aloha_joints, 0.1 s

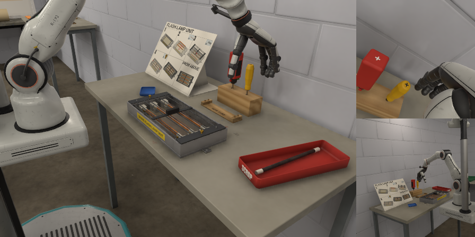R joints 18 31 74 -5 50 -31, 770 -187 176, -8 -2 -100, 99 -9 -7, 125, tips 21 -7 177, 30 140 179, 5 140 178, -18 140 173, -39 139 150. Torso joints 505. Base. Camera 78 -965 506, 41 79 -46, 89 -46 0
[0.311, 0.547, 1.289, -0.081, 0.869, -0.540, 0.92, 0.021, -0.007, 0.177, 0.030, 0.140, 0.179, 0.005, 0.140, 0.178, -0.018, 0.140, 0.173, -0.039, 0.139, 0.150, 0.505, 0.000, 0.000, 0.000]

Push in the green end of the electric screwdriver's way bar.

[0.310, 0.656, 1.121, 0.014, 0.970, -0.759, 0.92, 0.021, -0.006, 0.177, 0.030, 0.140, 0.179, 0.006, 0.140, 0.178, -0.018, 0.140, 0.172, -0.039, 0.140, 0.150, 0.505, 0.000, 0.000, 0.000]
